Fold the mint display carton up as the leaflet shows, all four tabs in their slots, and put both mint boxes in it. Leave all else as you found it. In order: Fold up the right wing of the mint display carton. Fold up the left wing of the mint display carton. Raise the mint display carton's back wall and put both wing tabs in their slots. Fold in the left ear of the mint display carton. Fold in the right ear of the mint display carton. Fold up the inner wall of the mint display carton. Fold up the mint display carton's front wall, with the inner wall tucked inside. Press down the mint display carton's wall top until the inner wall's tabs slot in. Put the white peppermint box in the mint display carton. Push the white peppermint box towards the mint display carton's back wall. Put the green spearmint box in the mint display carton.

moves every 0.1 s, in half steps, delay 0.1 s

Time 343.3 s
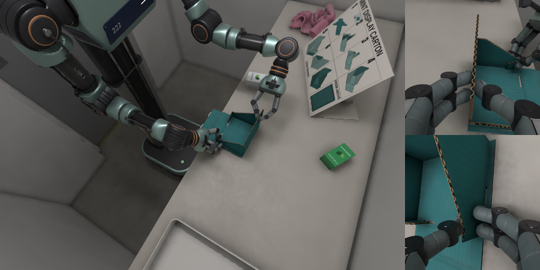C563 R501692335561575525478546414005t500488643i512511644m488510644e395642359 L540664346463564432412500548000t500507644i512494646m488493646e493628427

R490498508450448468500t500499500i500498499m500502501
R488498507462444473500t500498500i500497499m500504501
R488496502478444480500i500495498
R489484497489456488500t500497499i500499498m500507500 Li500515493m500516492
R489470497494470494500t500498499i500499498m500506501
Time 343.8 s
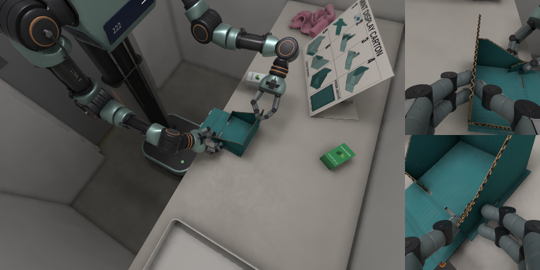C563 R498691336564569533529519406020t500480645i512519646m488515645e391642354 L540664346463564432412500548000t500507644i512493646m488493646e493628427

R492450498496484497500t500488500i500510499m500515502
R491444500496492497500t500492500i500507500m500508502
R470472507487478484500t500486500i500514501m500514501 L495498503
R448508513474460469500t500496500i500506501m500506500 L496490500
R438520516467456461500t500496501i500507501m500507500 L493490492500496500500
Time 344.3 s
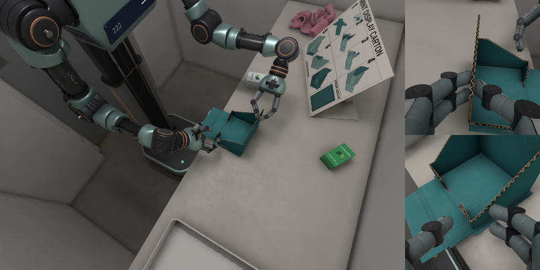C563 R491683337564565540551502414047t500466645i512530646m488531647e383641350 L539664346463564433412499548000t500507644i512493646m488493646e493628427

R438514520465460457500t500501501i500501501m500501500 L489494483500494500500
R440510528463464454500 L488496482500492500500
R450508534461472453500t500503500i500497500m500497500 L490496482499492498500
R461512542460480456500t500504499 L494502489
R473516547462484459500t500503500i500497500m500497500 L499508498500500500500
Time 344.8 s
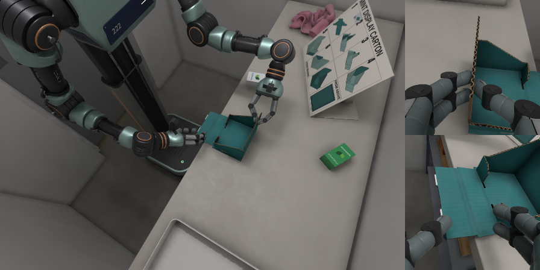C563 R478686344575552540564455438046t500468646i512531647m488531646e367636352 L537663342467564430410500543000t500507644i512493646m488493646e489629425

R485522547464488463500t500504500i500497500m500497500 L500508504500502500500
R493528545465492465500t500508498i500493499m500494499 L497506506500502500500
R495534546467494468500t500502500i500498500m500498500 L494504506
R496536548468494470500t500506499i500495499m500495499
R500536550467496473500t500499501i500500501m500500501
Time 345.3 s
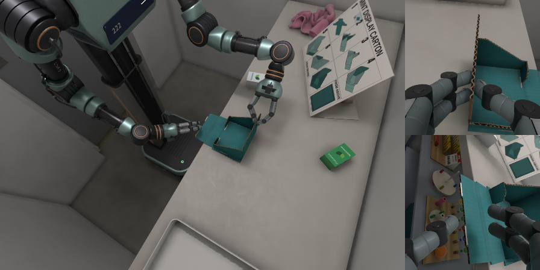C563 R475694356587537533547420464034t500475645i512525646m488526646e364632368 L537664342467564431410500544000t500507644i512493646m488493646e489629425

R503532546467500477500t500503500i500497500m500497500 L499504503
R500520530479500486500t500498501i500501501m500500501
R499506510i500501500
Rm500501500
hold
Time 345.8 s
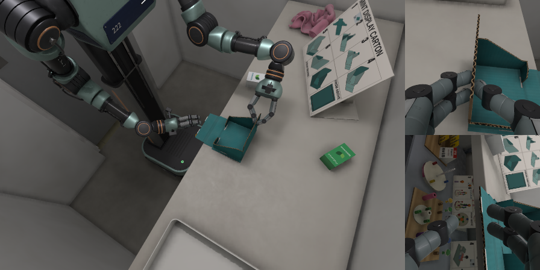C563 R476699364592530527536409480033t500475645i512525647m488525647e368632377 L537664342466564431410500544000t500507644i512494646m488493646e489629425

R504498498t500503500i500496500m500496500
R519498489t500505499i500496499m500496499 L497504504
R535498481t500503500i500497500m500497500 L496504505
R540498481t500505500i500495500m500495500
R533500484
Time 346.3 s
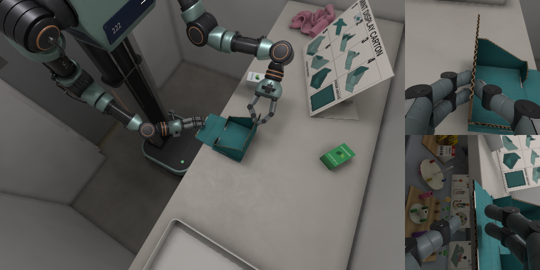C563 R481699361591530527536409480026t500478645i512522646m488521646e371634375 L537664342467564431410500544000t500507644i512494646m488493646e489629425

R518498490t500505500i500495500m500495500
R504498498t500505500i500495500m500495500
Rt500505500i500495500m500495500
Rt500505500i500495500m500495500
Rt500505500i500495500m500495500
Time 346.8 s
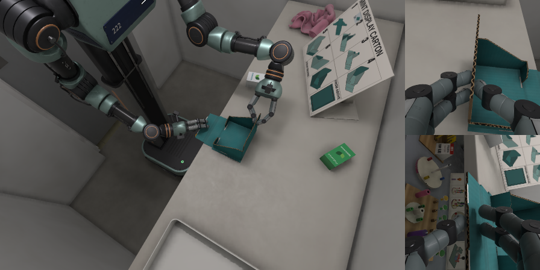C563 R485699359591530527536409480010t500487645i512514647m488514647e374635373 L537664342467564431410500544000t500507644i512493646m488493646e489629425

Rt500505500i500495500m500498500
Rt500505500i500495500m500501500
Rt500499500i500495500
Ri500495500
Rt500506497i500497498m500494498
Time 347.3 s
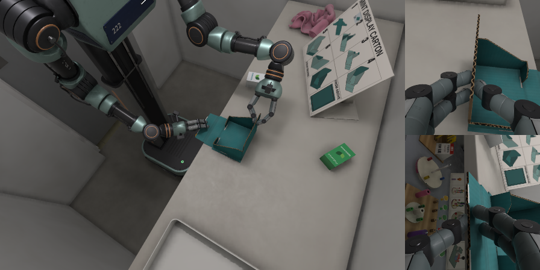C563 R484699359591530527536409480005t500489646i512507647m488514647e374635373 L537664342467564431410500544000t500507644i512493646m488493646e489629425

Rt500515493i500492495m500488495 Lt500481490m500517492
R498498501t500517492i500490494m500486494
R498490501m500487495
R500482500502500504500t500516492i500488494m500485494
R504478498506500511500
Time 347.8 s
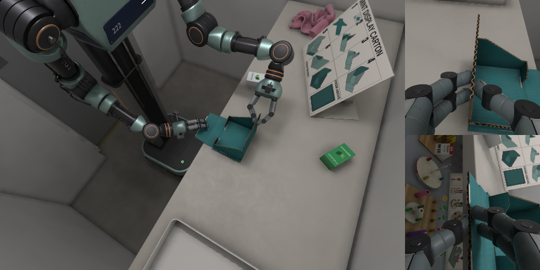C563 R485698359591530527536409480000t500493644i512506645m488511646e374635373 L537664342466564431410500544000t500507644i512494646m488493646e489629425

R506476499511500519500t500517491i500487494
R511476496514500526500t500518490
R515478494517500532500t500520490i500485493m500486494
R519480492521500539500
R521482488523500542500
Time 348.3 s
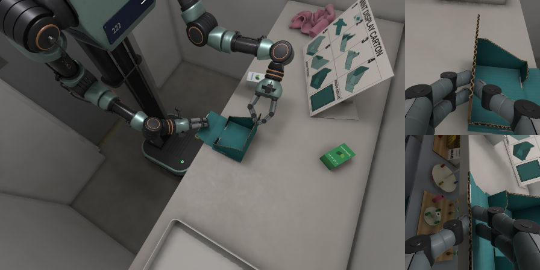C563 R486693358582547533556423469000t500493644i512506645m488509646e374635375 L537664342467564430410500543000t500507644i512493646m488492646e489629425

R522484486522502540500t500520489
R524486485521502539500
R525488487521500539500 Lt500483490i500517492m500518490
R525492487520500537500
R519496489514500526500 L492510502
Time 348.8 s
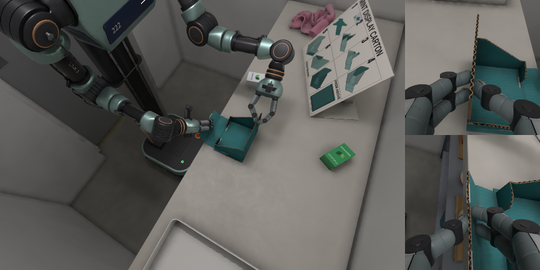C563 R490690356558567546581461455000t500492645i512505645m488508645e389640367 L537664342467564430410501543000t500506644i512493646m488492646e489629425

R514498492505500513500
R509498495500500504500
R505498497500500500500m500490495
hold
hold
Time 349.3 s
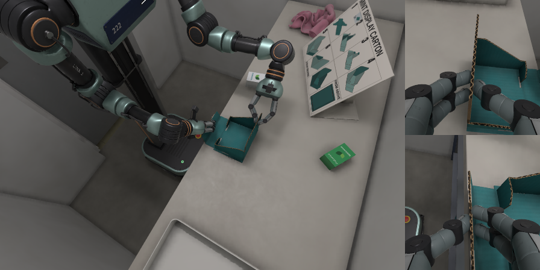C563 R491689355554569548583468454000t500492645i512506646m488508645e392641366 L537664342467564430410501543000t500506644i512493646m488492646e489629425

R491508505491500484500
R481516511488500477500
R488514507502500504500
R504506498518500533500
R515506494526500547500i500486493m500486494
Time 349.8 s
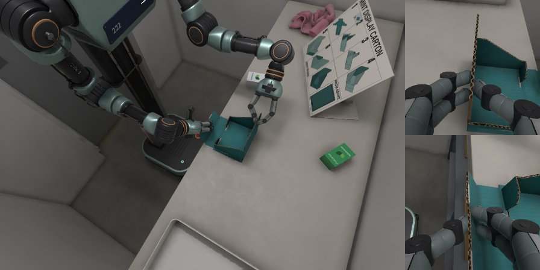C563 R489691356552570549583471453000t500492645i512505645m488510645e391641366 L537664342467564430410501543000t500506644i512493646m488492646e489629425

R516508491527498549500
R516512491525498546500
R514516492520500541500
R512516493518500538500
R511516494516500533500 Lt500483492m500519491
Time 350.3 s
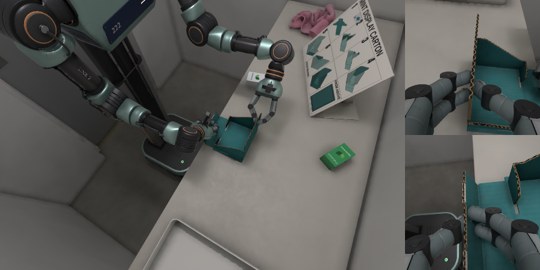C563 R493691355524572565587515452000t500491645i512502644m488509645e410642353 L537664342467564430410501543000t500506644i512493646m488492646e489629425

R505516497509500520500i500490495
hold
hold
hold
hold
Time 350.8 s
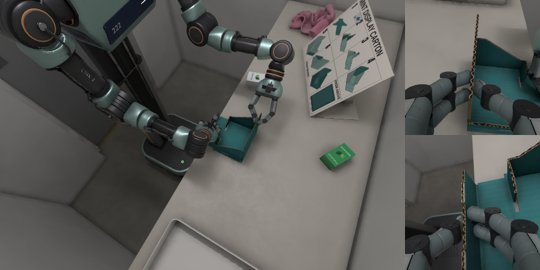C563 R494691354518571568585524453000t500490646i512502643m488508644e414641351 L537664342467564430410501543000t500506645i512493646m488492646e489629425

hold
R502516499502500504500
R505518497504500507500
R507518496503500510500
R507518496503500510500
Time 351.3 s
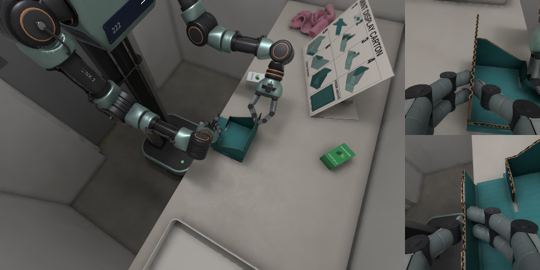C563 R495691354515570570584528454000t500489646i512501643m488506644e417641349 L537664342467564430410501543000t500506645i512493646m488492646e489629425

R505516497
hold
hold
hold
R504516498
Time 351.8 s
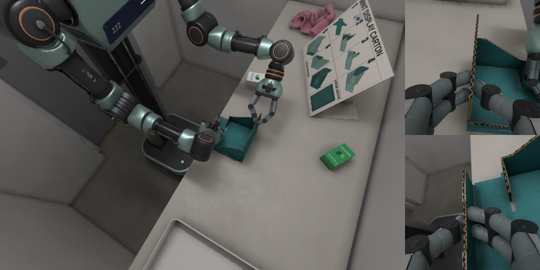C563 R495691353514569571584530454000t500489646i512501643m488505644e418640348 L537664342467564430410501543000t500506645i512493646m488492646e489629425

R509518495
R510518492
R510520492
hold
hold
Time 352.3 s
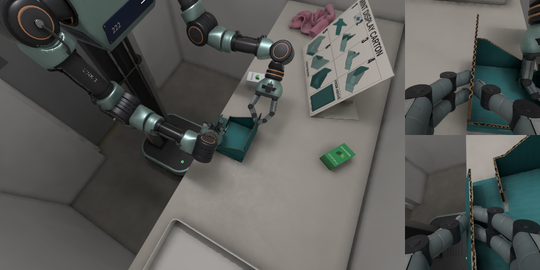C563 R498692352514569571583531454000t500489646i512506645m488503643e420640346 L537664342467564430410501543000t500506645i512493646m488492646e489629425

R500514500
R500512500498500501500
hold
hold
R498516501
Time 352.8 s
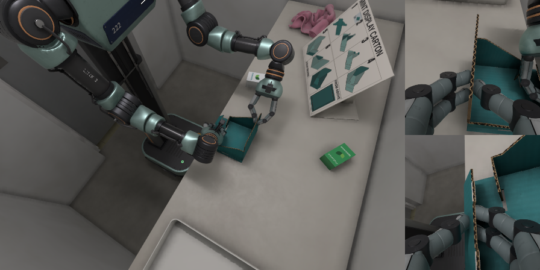C563 R498692352513569571583531454000t500490645i512507645m488503643e421640346 L537664342467564430410501543000t500506645i512493646m488492646e489629425

R495518503
R495518503
hold
hold
hold
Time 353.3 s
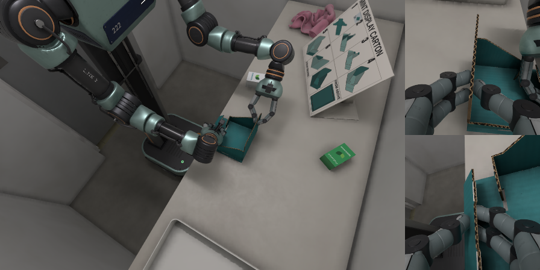C563 R498693352513569571583531454000t500490645i512508646m488503643e420640346 L537664342467564430410501543000t500506645i512493646m488492646e489629425

hold
R496520500
R497524499
R497524499
R496524500
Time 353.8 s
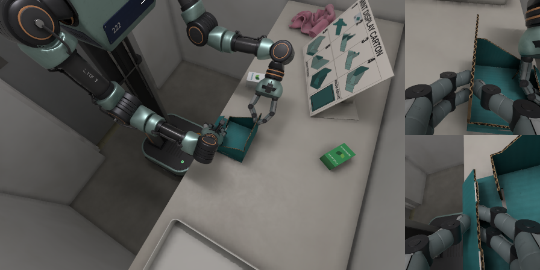C563 R498693352513569571583531454000t500490645i512510646m488503643e421640346 L537664342467564430410501543000t500506645i512493646m488492646e489629425

R496524500
hold
hold
hold
R485504506495498491500
R478488510490498482500
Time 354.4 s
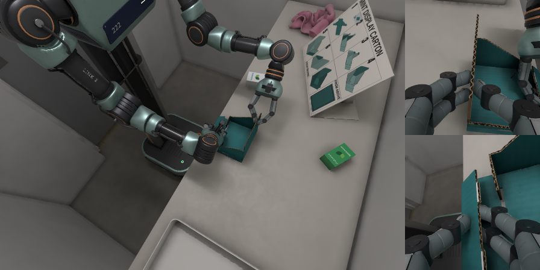C563 R498694352513569571583531454000t500491645i512510647m488503643e421639346 L537664342467564430410501543000t500506645i512493646m488492646e489629425

R481480511489498481500
R488476507490498482500m500489495
R498472501494498489500
R505474497i500486494m500488494
R513476495504500503500
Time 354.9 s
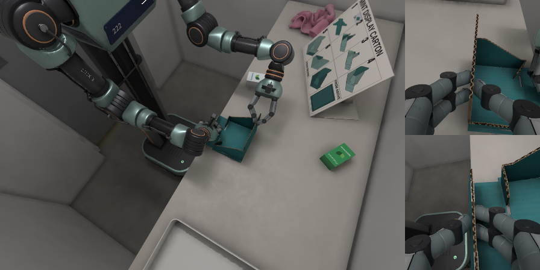C563 R495689353522573565587516453000t500492645i512507646m488506644e412642352 L537664342467564431410500543000t500507645i512493646m488492646e489630425

R520476491507500508500
R523478488505500509500
R526480488504500507500
R526484488505500504500
R522486490501500497500t500516492i500489495m500491496
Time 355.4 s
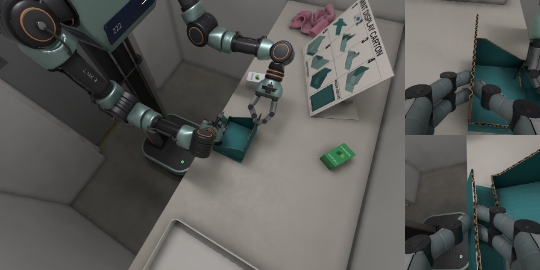C563 R500683351517571568585525453000t500492645i512508646m488505644e420640347 L537664342467564431410500543000t500507645i512493646m488492646e489629425

R510486501488500466500t500506498i500496499m500497499
R498488513476500436500t500499500i500500499m500501500
R486492517475500438500t500498500i500500499m500503500
R483494514478500451500t500501499i500497499m500501500
R483498511480500459500t500502499i500498499m500502500
